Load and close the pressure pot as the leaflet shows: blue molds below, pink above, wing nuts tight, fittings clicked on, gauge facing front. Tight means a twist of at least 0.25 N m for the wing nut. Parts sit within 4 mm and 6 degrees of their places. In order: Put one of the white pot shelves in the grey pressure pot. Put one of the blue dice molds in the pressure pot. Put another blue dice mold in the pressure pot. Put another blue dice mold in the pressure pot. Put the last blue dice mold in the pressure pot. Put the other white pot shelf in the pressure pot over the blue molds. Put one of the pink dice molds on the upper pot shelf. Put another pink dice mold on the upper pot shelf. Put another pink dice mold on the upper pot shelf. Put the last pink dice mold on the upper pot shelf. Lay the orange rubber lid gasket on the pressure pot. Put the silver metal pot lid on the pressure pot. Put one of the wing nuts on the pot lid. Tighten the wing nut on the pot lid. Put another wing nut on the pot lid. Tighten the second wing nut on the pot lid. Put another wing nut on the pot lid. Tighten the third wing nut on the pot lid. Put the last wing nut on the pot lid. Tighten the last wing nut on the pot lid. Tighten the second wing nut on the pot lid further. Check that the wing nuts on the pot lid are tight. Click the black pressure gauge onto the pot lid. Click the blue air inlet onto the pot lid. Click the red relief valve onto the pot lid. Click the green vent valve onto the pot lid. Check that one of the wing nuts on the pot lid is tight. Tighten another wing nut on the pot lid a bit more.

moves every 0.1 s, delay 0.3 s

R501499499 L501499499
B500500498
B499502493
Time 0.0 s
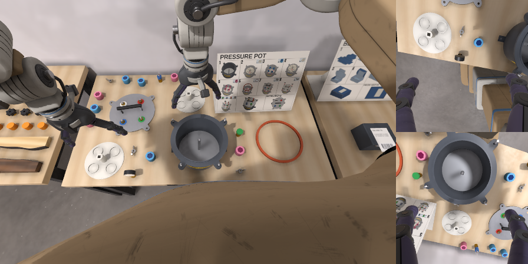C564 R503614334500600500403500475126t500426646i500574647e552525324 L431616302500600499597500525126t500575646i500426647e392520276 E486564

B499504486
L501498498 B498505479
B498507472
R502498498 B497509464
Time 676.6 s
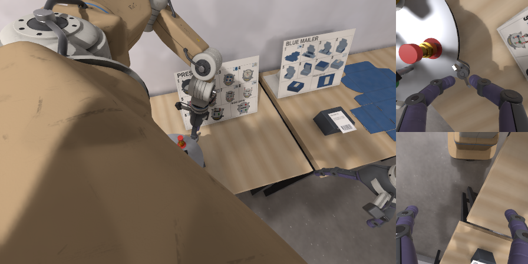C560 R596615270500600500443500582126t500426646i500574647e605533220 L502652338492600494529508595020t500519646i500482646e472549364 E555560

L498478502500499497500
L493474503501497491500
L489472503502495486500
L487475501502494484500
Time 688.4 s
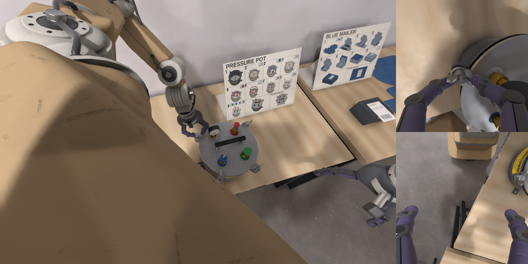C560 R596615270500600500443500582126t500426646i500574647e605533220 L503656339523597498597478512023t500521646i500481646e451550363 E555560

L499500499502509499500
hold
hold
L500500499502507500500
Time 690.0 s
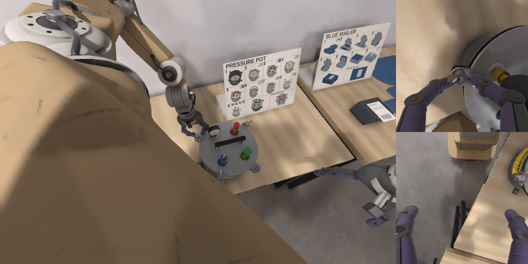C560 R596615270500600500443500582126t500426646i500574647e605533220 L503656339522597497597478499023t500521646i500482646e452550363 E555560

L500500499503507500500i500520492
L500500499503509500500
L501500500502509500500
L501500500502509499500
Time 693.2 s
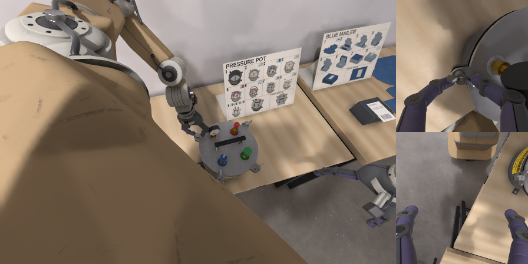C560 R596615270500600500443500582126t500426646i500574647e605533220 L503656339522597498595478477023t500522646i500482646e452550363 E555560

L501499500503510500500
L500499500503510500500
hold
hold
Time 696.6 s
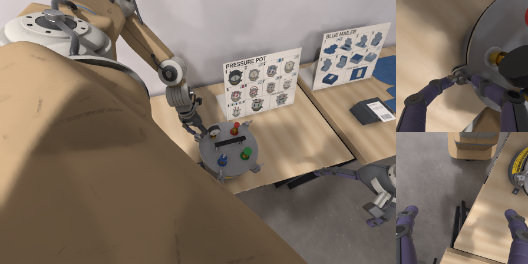C560 R596615270500600500443500582126t500426646i500574647e605533220 L503656339522597497586479453024t500522647i500481646e452550363 E555560

hold
hold
L501500499501504500500t500482493i500522491
L501500499500498500500
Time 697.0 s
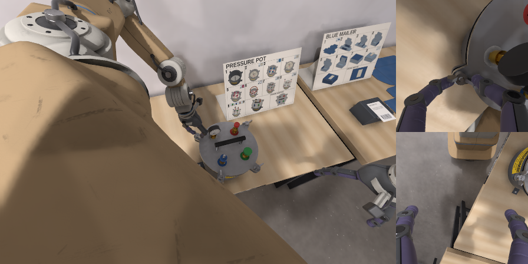C560 R596615270500600500443500582126t500426646i500574647e605533220 L503656339522597498585479451025t500523647i500481646e452550363 E555560

L500499500499492500500
L500498500498486499500t500482494i500523491
L499495499497484499500t500482493i500523490
L499491498496483500500t500486495i500520492
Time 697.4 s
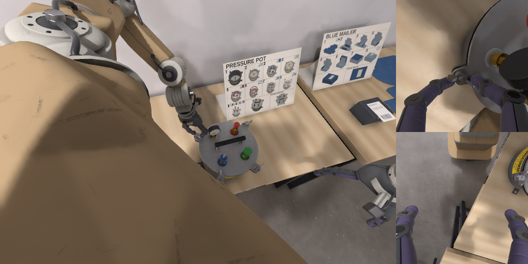C560 R596615270500600500443500582126t500426646i500574647e605533220 L503656339522598497590479463021t500521646i500483646e452550363 E555560

L499487498497486500500t500493497i500514494
L500484498498489500500t500501500i500507497
L500485499499492500500t500511504i500490503
L498489498499495500500i500487505
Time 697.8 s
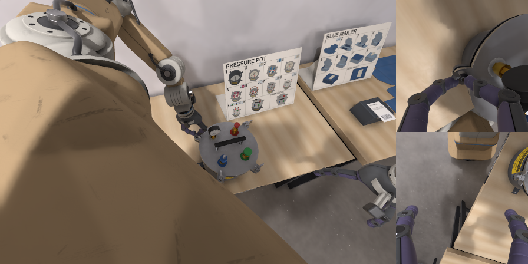C560 R596615269500600500443500582126t500426646i500574647e605533219 L502654338522597498597478488000t500508642i500491644e450550362 E555560

L498494499
Lt500502501i500496501
hold
hold
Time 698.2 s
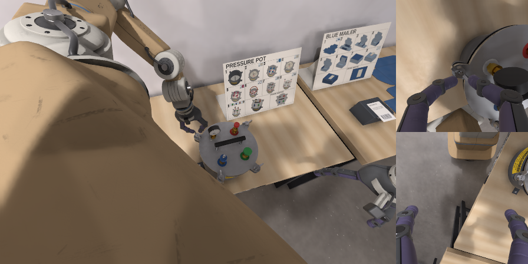C560 R596615270500600500443500582126t500426646i500574647e605533220 L501650339523597498597477496019t500518646i500483646e447548362 E555560

hold
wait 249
L495495499499498500500
L491490499499495500500
L486486499499493500500
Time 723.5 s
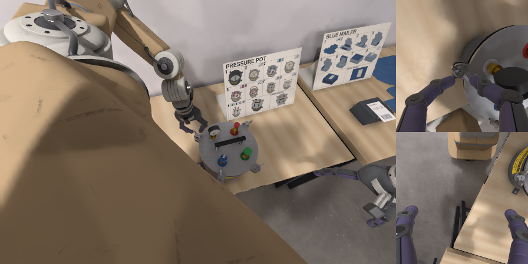C560 R596615270500600500443500582126t500426646i500574647e605533220 L501650339523597498597477496020t500519646i500482646e447548362 E555560

L481482499498492500500
L479481499498491500500
L480482499498491500500
L484486499498493501500
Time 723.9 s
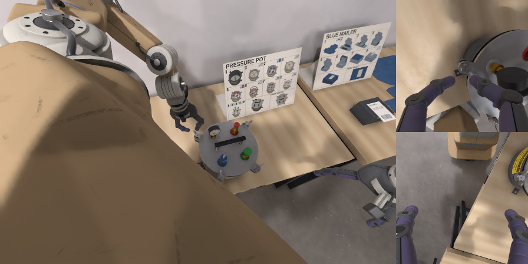C560 R596615270500600500443500582126t500426646i500574647e605533220 L497646339523597498597477504020t500519646i500482646e442545361 E555560

L489490499499495501500
L495494499
hold
hold
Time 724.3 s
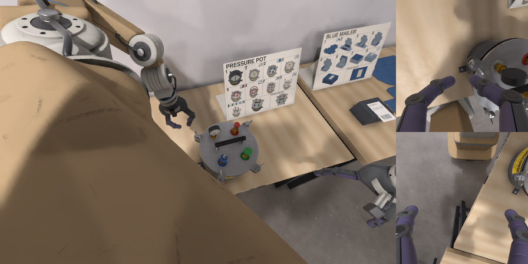C560 R596615270500600500443500582126t500426646i500574647e605533220 L489639339523597498596478517020t500519646i500482646e429541356 E555560

hold
L498497500498497499500t500512500i500488500
L496496501497493499500t500524500i500476500
L494495503496489498500t500533500i500466500
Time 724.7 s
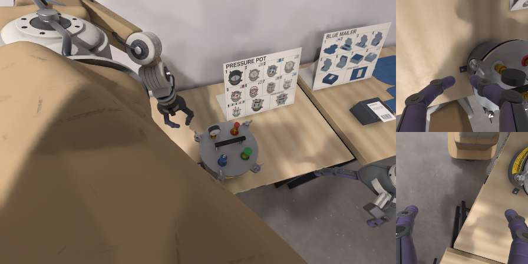C560 R596615270500600500443500582126t500426646i500574647e605533220 L489638339523597498596478518020t500519646i500482646e429541355 E555560

L492493506494485498500t500537500i500462500
L490491508491480498500t500537498i500462498
L489490509489477497500t500536490i500461489
L488490510488475497500t500534482i500460481
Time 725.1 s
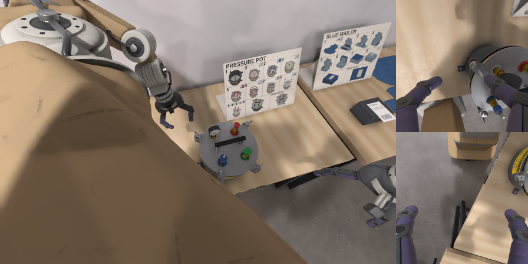C560 R596615270500600500443500582126t500426646i500574647e605533220 L486637341525597495591477534087t500553647i500450648e423539352 E555560

L487489512487473498500t500522484
L487489512487474499500t500514488e486499486
L489490510488477499500t500504496
L491492508490480499500t500507494
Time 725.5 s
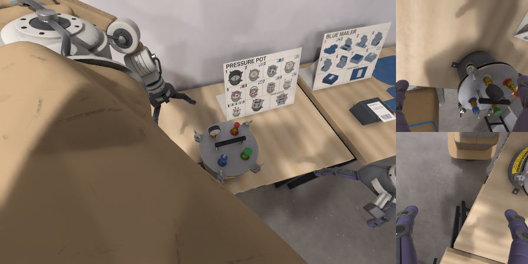C560 R596615270500600500443500582126t500426646i500574647e605533220 L482633345531594490574482564126t500593635i500407636e417536347 E555560

L492493506492485500500t500502497
L494494504493489500500
L496495502495492500500
L498497500
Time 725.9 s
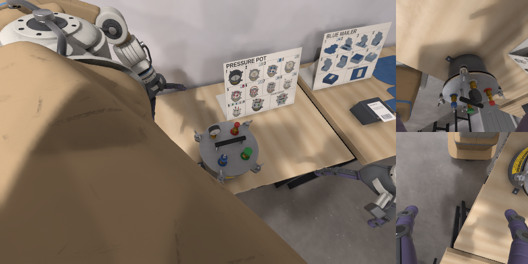C560 R596614270500600500443500582126t500426646i500574647e605533220 L478629350537592485547496588126t500602627i500398629e411535340 E555560

L499498499
L499499499500500500500
hold
hold
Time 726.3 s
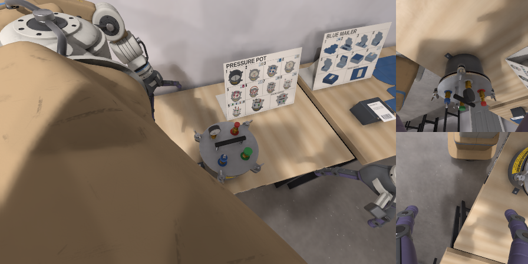C560 R596614270500600500443500582126t500426646i500574647e605533220 L477628351538591483541500591126t500601627i500398629e410535340 E555560

L500498498
hold
hold
hold
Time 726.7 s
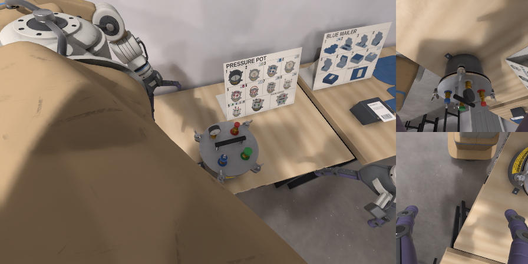C560 R596614270500600500443500582126t500426646i500574647e605533220 L477628351538591483541500591126t500601627i500398629e410535340 E555560

hold
hold
hold
hold
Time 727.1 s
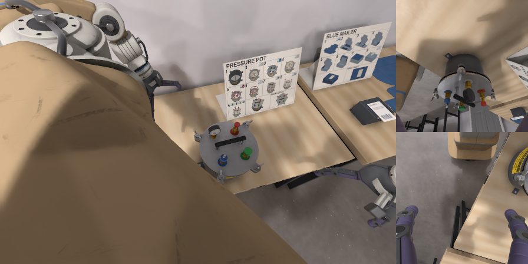C560 R596614270500600500443500582126t500426646i500574647e605533220 L477628351538591483541500591126t500601627i500398629e410535340 E555560

done
